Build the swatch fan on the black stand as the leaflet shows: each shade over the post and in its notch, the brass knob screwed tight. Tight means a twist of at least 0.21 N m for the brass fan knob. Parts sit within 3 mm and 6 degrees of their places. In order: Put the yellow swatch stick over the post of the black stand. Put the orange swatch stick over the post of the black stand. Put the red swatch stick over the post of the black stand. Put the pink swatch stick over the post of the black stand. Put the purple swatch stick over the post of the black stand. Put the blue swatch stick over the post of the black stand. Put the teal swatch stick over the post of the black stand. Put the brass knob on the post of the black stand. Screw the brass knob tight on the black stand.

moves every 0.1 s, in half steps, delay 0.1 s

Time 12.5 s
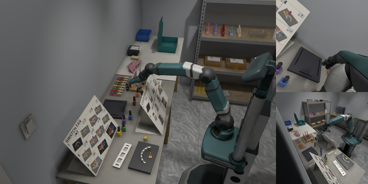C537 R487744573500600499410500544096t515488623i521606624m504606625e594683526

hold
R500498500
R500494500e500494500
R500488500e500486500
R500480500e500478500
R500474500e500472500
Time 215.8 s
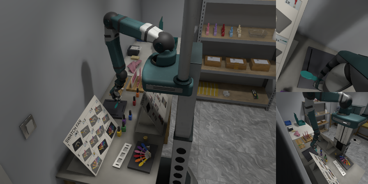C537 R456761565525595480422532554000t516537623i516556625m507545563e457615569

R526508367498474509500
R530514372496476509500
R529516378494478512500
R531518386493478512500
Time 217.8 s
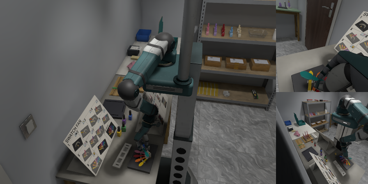C537 R503773468525588460409507459000t515537624i516556625m507545563e486656457

R566506466485478495500
R550518476487484497500
R534528486491490498500
R517520494495494497500
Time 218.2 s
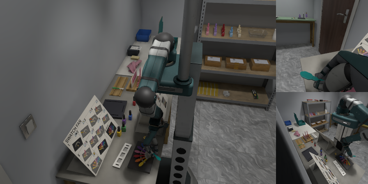C537 R517775460534583455417503445000t515537624i516556625m507545563e504662451

hold
R502500500
R500500500500500500500
hold
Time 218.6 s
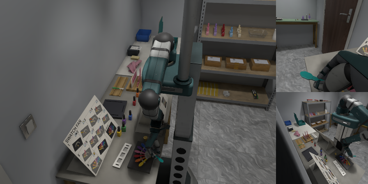C537 R519777459536581454418503442000t515537624i516556625m507545563e507665451

R494502508500502502500
R487504515501502506500
R487508515501502506500
R490510511501502504500
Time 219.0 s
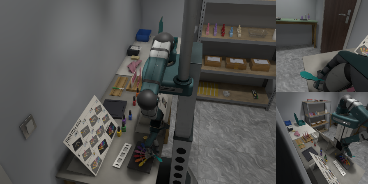C537 R517778461533583454418501443000t515537624i516556625m507545563e506666452

R494512508
R497512505
R495508505500500502500
R493504506500502502500
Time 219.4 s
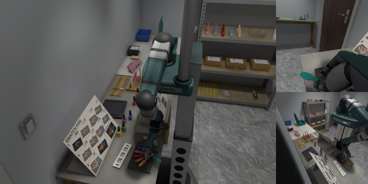C537 R516781462531583454417500444000t515537624i516556625m507545563e504668454

R498502499
R503500493500500498500
R500500498500500500500
R495500503502500501500
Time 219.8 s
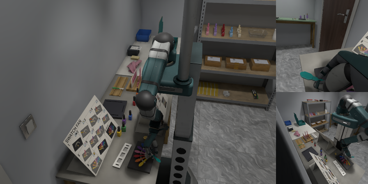C537 R516781462531583454417501444000t515537624i516556625m507545563e503668455

R498500500
R503500495
R500500498
R495502503
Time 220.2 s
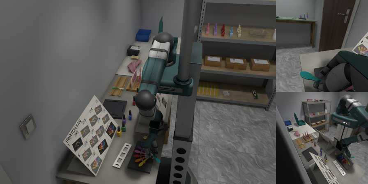C537 R515781462531584455417501444000t515537624i516556625m507545563e503668454

R498502499
R503500493
R501502498
R499504504
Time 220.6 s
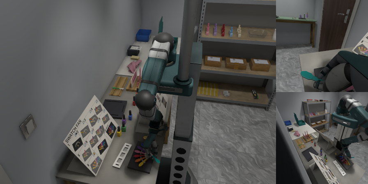C537 R515782462531584455417501444000t515537624i516556625m507545563e503668454

R501506504t503513495
R504506501
R504506499
R500506502
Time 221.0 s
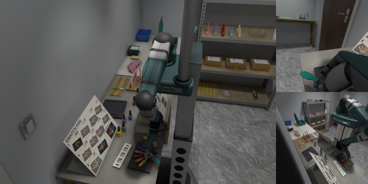C537 R515783462531584455417501444000t516537624i516556625m507545563e503669455

hold
hold
hold
Rt501511496i502490496
Rt500499501i500505502m500495508
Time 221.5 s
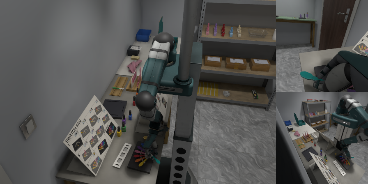C537 R515783462531584455417501444000t516537624i516556625m507545563e503670455

Rt499479504i499525504m498504537
Rt498463502i502536502m497539558
Rt500458498i504538497m493564549
Rt500470496i505525496m496552524
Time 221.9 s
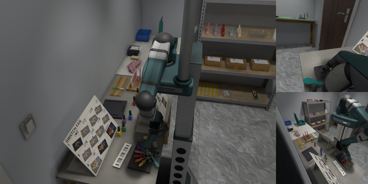C537 R515783462531584455417501444047t515511627i517586628m502561614e503670455

Rt500484497i504514497m503524504
Rt500493498m503511499
Ri501502499
hold
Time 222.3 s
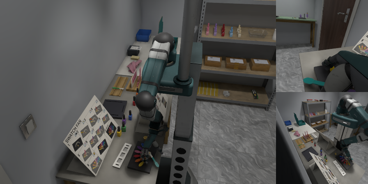C537 R515783462531584455417501444096t515489623i521605624m504603625e503670455

hold
Ri500503499
hold
hold
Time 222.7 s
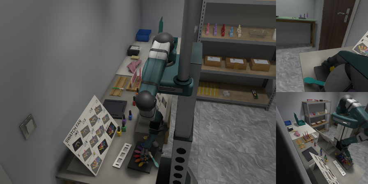C537 R515783462531584455417501444096t515488623i521603625m504606625e503670455

R501494498505494505500
R503488493515482511500
R506486488529468520500
R509488484539454526500
